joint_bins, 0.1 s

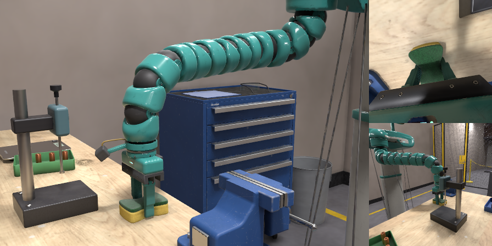R joints 19 29 -19 0 -2 -29 19, 763 -70 16, 0 1 -100, 0 -100 -1, 44. Torso joints 725. Camera 1131 670 371, -53 -82 -20, -84 54 -1

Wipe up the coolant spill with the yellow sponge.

130 128 127 128 128 128 127 97 128
